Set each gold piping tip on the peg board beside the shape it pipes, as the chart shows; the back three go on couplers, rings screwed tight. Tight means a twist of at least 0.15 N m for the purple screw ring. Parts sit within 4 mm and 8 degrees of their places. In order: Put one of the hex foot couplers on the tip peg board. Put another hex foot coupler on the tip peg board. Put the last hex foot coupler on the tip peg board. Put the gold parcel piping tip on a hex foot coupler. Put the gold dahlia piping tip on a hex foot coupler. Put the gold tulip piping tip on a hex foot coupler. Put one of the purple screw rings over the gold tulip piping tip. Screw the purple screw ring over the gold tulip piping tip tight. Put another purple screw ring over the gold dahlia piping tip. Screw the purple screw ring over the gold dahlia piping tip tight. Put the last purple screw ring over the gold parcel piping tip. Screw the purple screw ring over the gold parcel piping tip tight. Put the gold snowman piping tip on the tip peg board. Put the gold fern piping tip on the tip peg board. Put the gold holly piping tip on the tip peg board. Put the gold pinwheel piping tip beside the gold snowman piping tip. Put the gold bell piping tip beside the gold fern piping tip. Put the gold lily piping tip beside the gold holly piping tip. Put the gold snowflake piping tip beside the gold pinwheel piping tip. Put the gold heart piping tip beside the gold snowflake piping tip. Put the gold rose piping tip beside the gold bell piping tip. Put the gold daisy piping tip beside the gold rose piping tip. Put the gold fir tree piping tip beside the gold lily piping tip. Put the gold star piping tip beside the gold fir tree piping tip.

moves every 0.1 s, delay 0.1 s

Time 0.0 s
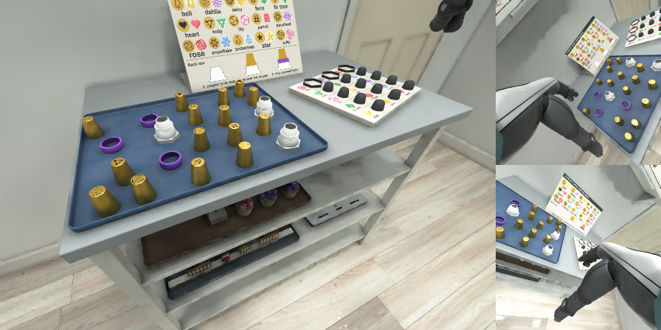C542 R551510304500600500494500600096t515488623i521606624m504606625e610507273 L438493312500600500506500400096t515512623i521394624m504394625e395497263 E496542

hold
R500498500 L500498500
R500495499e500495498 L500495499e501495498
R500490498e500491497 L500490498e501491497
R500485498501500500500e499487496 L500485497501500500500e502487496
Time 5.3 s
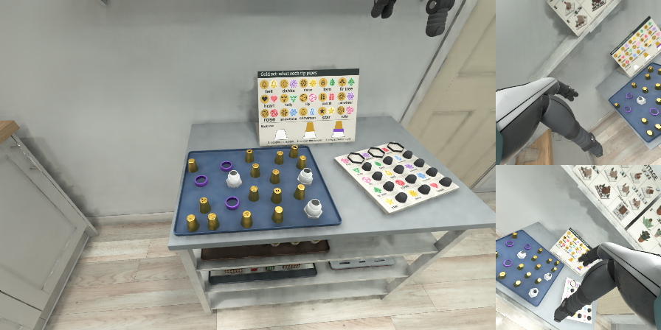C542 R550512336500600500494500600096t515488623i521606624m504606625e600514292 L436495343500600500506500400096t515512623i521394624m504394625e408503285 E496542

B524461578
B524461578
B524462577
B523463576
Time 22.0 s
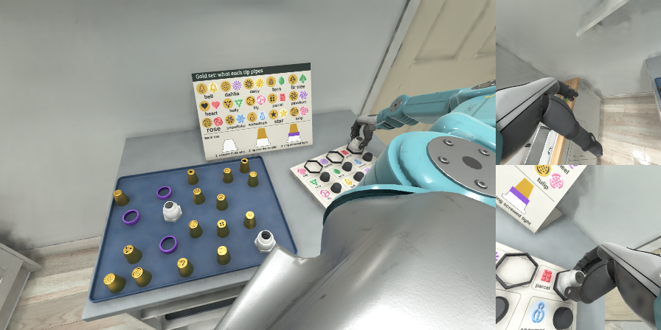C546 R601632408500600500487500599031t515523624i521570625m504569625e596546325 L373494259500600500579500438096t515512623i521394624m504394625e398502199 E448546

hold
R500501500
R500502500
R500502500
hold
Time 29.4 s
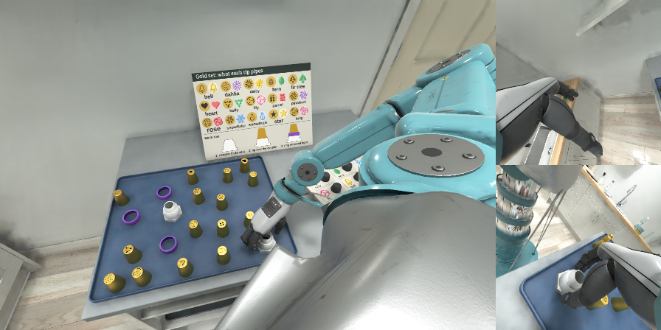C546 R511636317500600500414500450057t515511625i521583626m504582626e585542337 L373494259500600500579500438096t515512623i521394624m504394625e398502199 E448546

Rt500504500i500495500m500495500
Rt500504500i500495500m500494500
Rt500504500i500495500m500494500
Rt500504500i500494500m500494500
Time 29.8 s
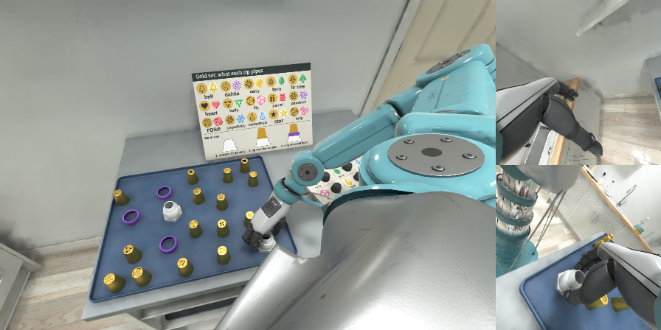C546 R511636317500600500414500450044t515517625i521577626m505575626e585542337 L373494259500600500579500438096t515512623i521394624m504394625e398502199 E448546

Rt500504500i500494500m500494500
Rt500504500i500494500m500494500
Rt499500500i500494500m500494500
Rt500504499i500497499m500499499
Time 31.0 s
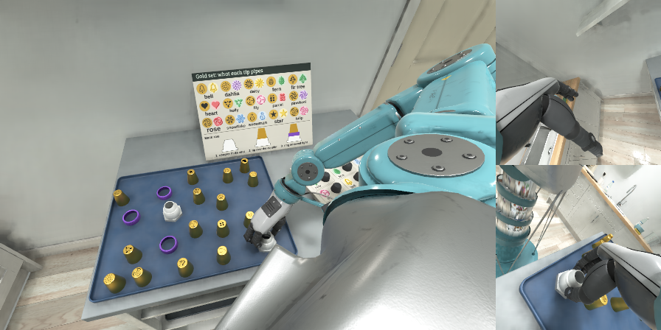C546 R511634317500600500414500450032t515522624i521569626m504568625e587541335 L373494259500600500579500438096t515512623i521394624m504394625e398502199 E448546

R500478499e514497488
R501475501
R502474504500502500500
R505480509499506500500
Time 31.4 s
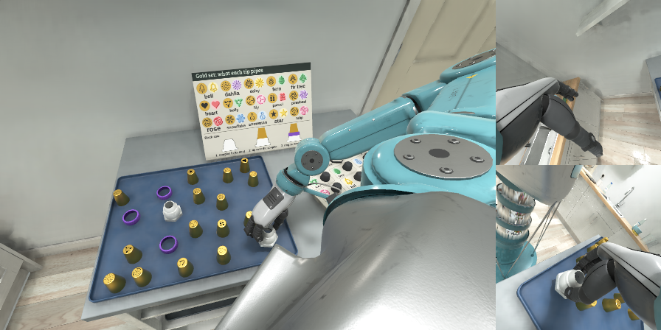C546 R512624318500600500413500450032t515522624i521569625m504568625e593539329 L373494259500600500579500438096t515512623i521394624m504394625e398502199 E448546

R508487514499510500500
R512493519500513500500
R514496522500515500500
R515498525500516500500e513498481
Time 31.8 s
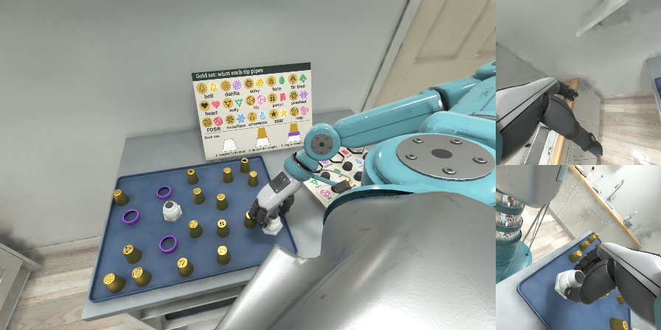C546 R516619324500600500407500464032t515522624i521569625m504568625e599536322 L373494259500600500579500438096t515512623i521394624m504394625e398502199 E448546

R516500527500517500500
R516501527500518500500
R516500527501518500500
R517500527501517500500
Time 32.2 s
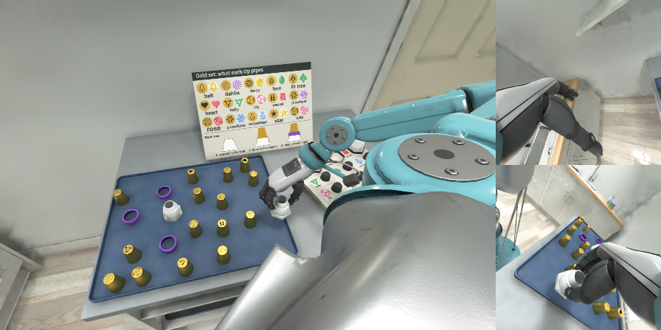C546 R521619334500600499401500486032t515522624i521569625m504568625e602536316 L373493259500600500579500438096t515512623i521394624m504394625e399502199 E448546

R517500527500517500500e506500489
R517500526500518500500
R517500525500518499500
R517500524500517499500
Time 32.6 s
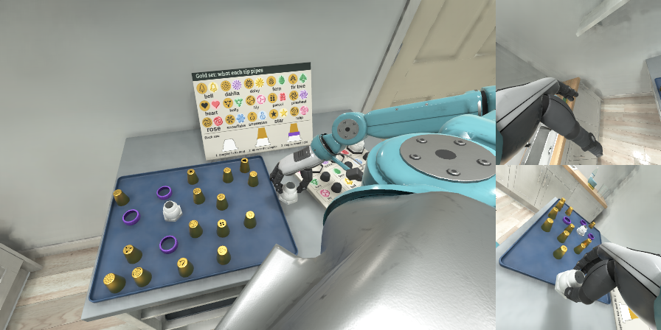C546 R529619345500600500401500512032t515522624i521569625m504568625e605535312 L373494259500600500579500438096t515512623i521394624m504394625e398502199 E448546

R518500525501517500500
R518500525501518500500e503498494
R519500524500518500500
R519499524500518500500
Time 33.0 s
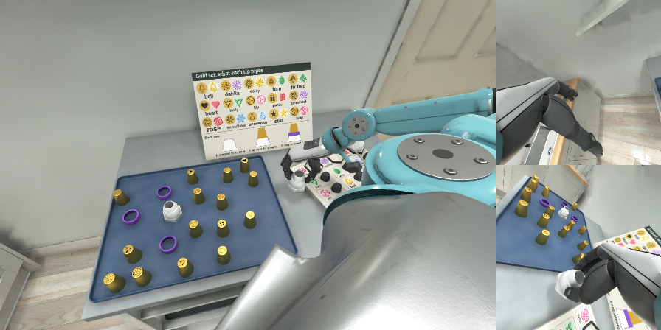C546 R537619357500600500408500540032t515522624i521569625m504568625e606534309 L373494259500600500579500438096t515512623i521394624m504394625e398502199 E448546

R520498524501517500500
R519499522501517500500
R520500521500518500500
R520500522500518499500e500498501
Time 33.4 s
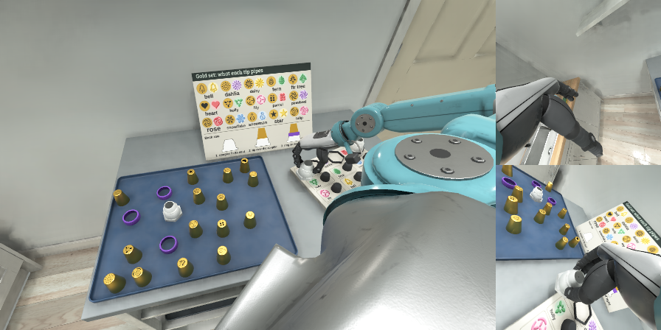C546 R545619367500600500422500562032t515522624i521569625m504568625e605531309 L373494259500600500579500438096t515512623i521394624m504394625e398502199 E448546

R521500522500517499500
R522500521500517500500
R523500520501518500500
R523500521501518500500
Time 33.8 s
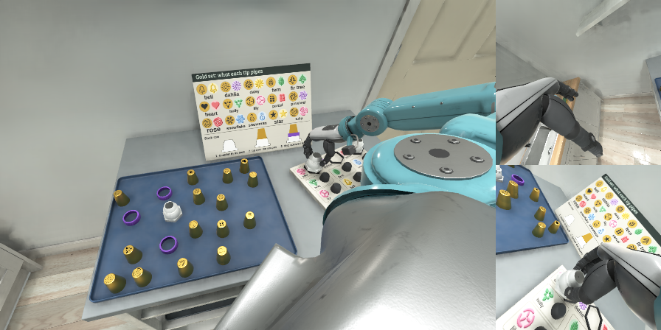C546 R553620375500600499438501578032t515522624i521569625m504568625e605532309 L373495259500600500579500438096t515512623i521394624m504394625e398503199 E448546

R524500522500518500500
R524500521500518500500e501511499
R524500520500518500500
R524500520500517499500
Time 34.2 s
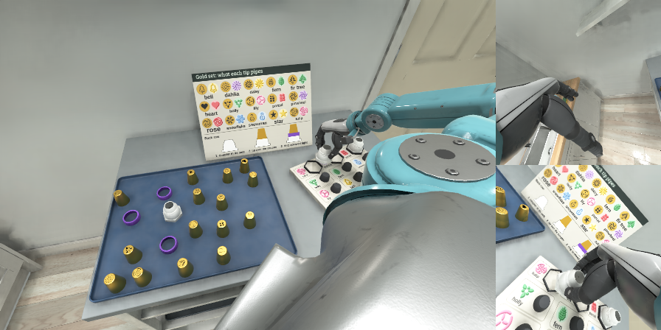C546 R563620384500600500460500592032t515522624i521569625m504568625e606535309 L373494259500600500579500438096t515512623i521394624m504394625e398502199 E448546

R523501519500516499500
R520502516501515500500t502516497
R517503513501513500500
R514505511500511499500
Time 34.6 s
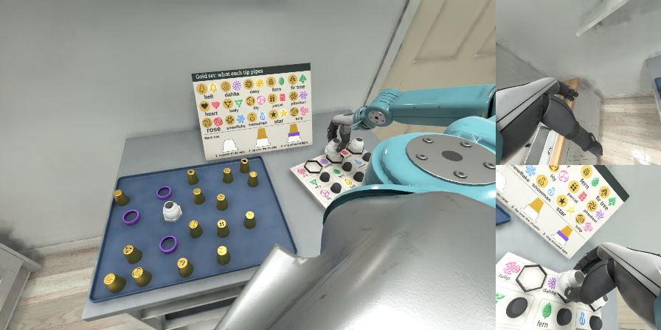C546 R573620392500600500484500599032t515522624i521569625m504568625e605538310 L373494259500600500579500438096t515512623i521394624m504394625e398502199 E448546

R511506511500509499500e497509506
R509510509500507500500
R506514506500505500500
R504514503
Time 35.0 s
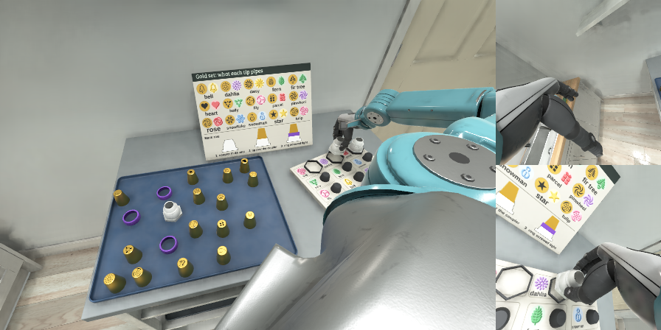C546 R578623397500600499498501600032t516522624i521569625m504568625e604541313 L373494259500600500579500438096t515512623i521394624m504394625e398502199 E448546

R501510501
R501508500
R500507499
R500507500
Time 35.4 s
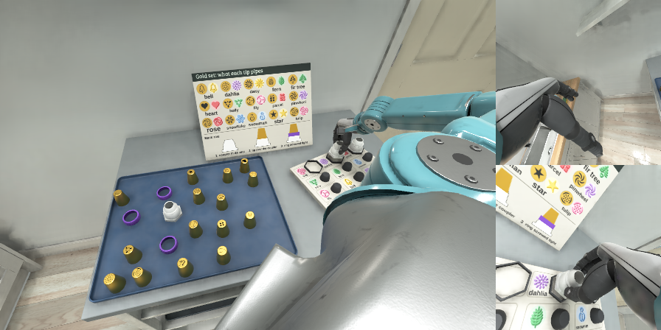C546 R579628397500600499500501600032t516522624i521569625m504568625e603543315 L373494259500600500579500438096t515512623i521394624m504394625e398502199 E448546

R500506500
hold
R500501500
hold
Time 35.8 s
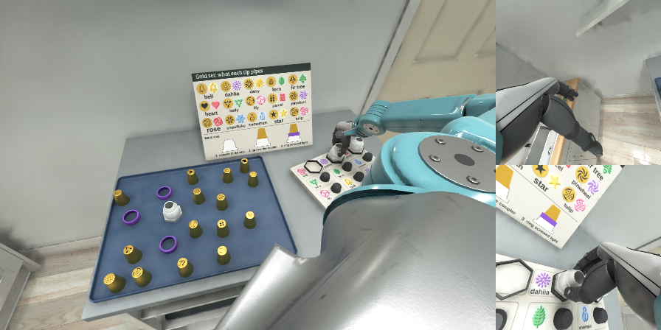C546 R579630397500600499500501600032t516522624i521569625m504568625e602543316 L373494259500600500579500438096t515512623i521394624m504394625e398502199 E448546

hold
R500500500501498500500
R500501499501496500500
R500501499500497500500
R500501500
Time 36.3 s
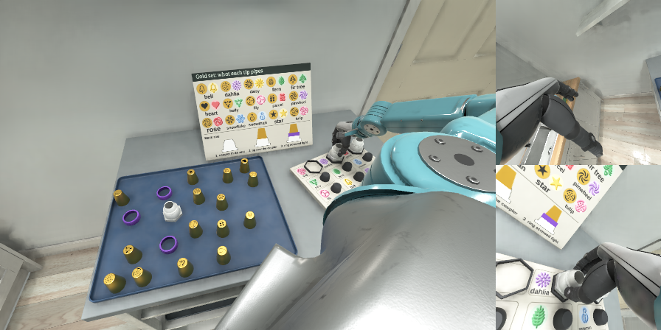C546 R579630397500600500497500600032t516522624i521569625m504568625e603543316 L373494259500600500579500438096t515512623i521394624m504394625e398502199 E448546

R499502500
R499503499
hold
R500502500
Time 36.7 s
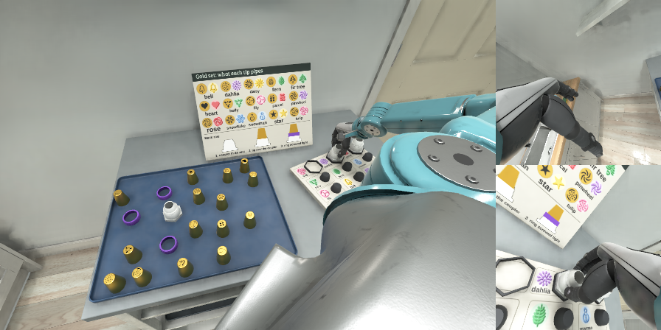C546 R579631397500600500496500600032t516522624i521569625m504568625e602543316 L373494259500600500579500438096t515512623i521394624m504394625e398502199 E448546

R500502500
R500502499
hold
hold
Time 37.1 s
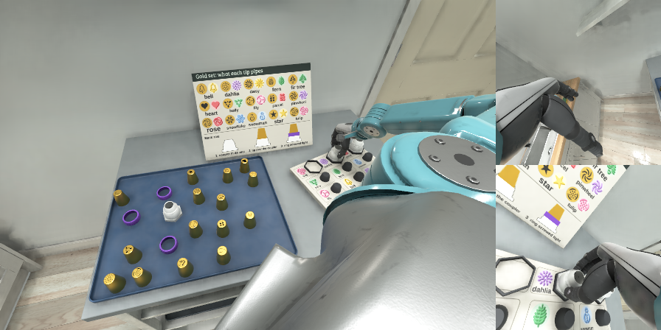C546 R579632397500600500496500600032t516522624i521569625m504568625e602544316 L373494259500600500579500438096t515512623i521394624m504394625e398502199 E448546

Rt500516497
hold
hold
hold
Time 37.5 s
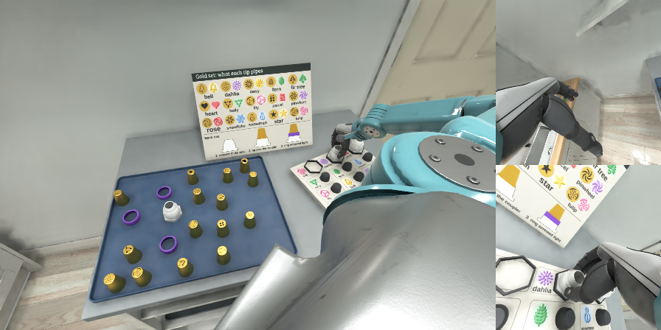C546 R579632397500600500496500600032t515522624i521569625m504568625e602544316 L373494259500600500579500438096t515512623i521394624m504394625e398502199 E448546

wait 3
R500501499
R501502500
R500502500
R500502500
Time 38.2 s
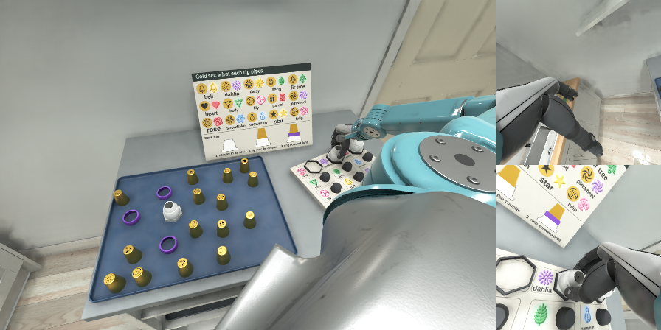C546 R579632397500600500496500600032t515522625i521569625m504568625e602544316 L373494259500600500579500438096t515512623i521394624m504394625e398502199 E448546

hold
hold
Rt501512497i500492498m500496499
Rt500504500i500497500m500499500
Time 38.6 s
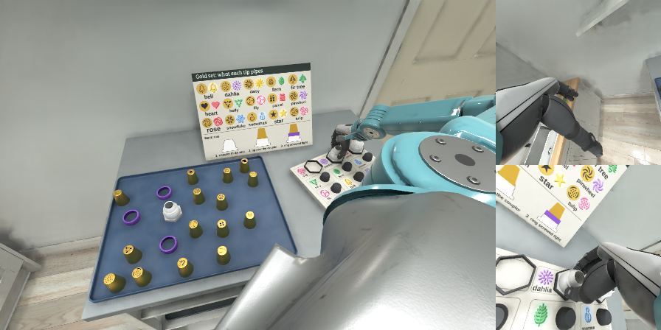C546 R579633397500600500496500600032t515522624i521569625m504568625e602544317 L373494259500600500579500438096t515512623i521394624m504394625e398502199 E448546

Rt500499500i500501500m500501500
Rt500499500i500501500m500501500
Rt500498500i500502500m500502500
Rt500498500i500502500m500502500
Rt500495500i500505500m500507500
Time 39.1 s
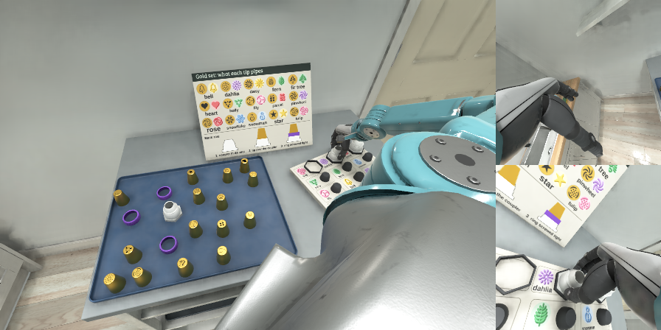C546 R579633397500600500496500600036t515520625i521572626m504570626e602544317 L373494259500600500579500438096t515512623i521394624m504394625e398502199 E448546

Rt500491500i500510500m500512500
hold
R500500500t500495500
hold
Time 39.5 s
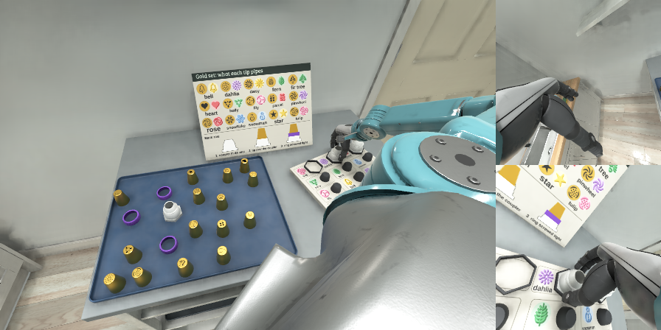C546 R579633397500600500496500600055t515511625i521582626m504582626e602544316 L373494259500600500579500438096t515512623i521394624m504394625e398502199 E448546

hold
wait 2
R500495500
R500489500
R501483500
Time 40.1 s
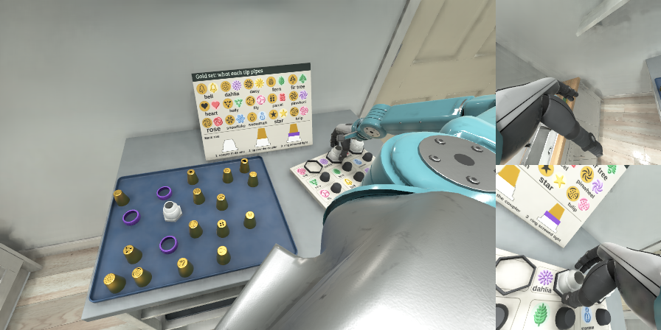C546 R579631397500600500496500600056t515511625i521582626m504583626e602544316 L373494259500600500579500438096t515512623i521394624m504394625e398502199 E448546

R499479500500499500500e504493493
R491480497500497500500
R482484493500494500500
R470489488500491500500
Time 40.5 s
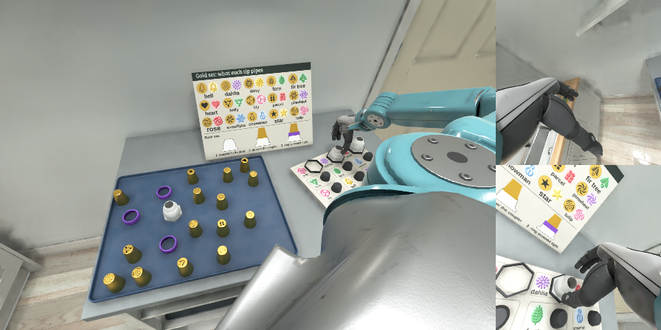C546 R577623396500600500493500600056t515511625i521582626m504583626e604540313 L373494259500600500579500438096t515512623i521394624m504394625e398502199 E448546

R462495483500488500500
R456499480499486500500e500502500
R454500480499486500500
R453501480500485501500
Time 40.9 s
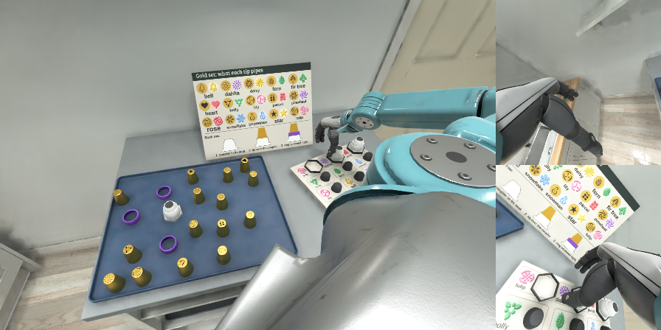C546 R560620389501600500475500597056t515511625i521582626m504583626e605539312 L373494259500600500579500438096t515512623i521394624m504394625e398502199 E448546

R453502480500485501500
R453501480500485500500
R453500481499485500500
R453500481499485500500e490505517
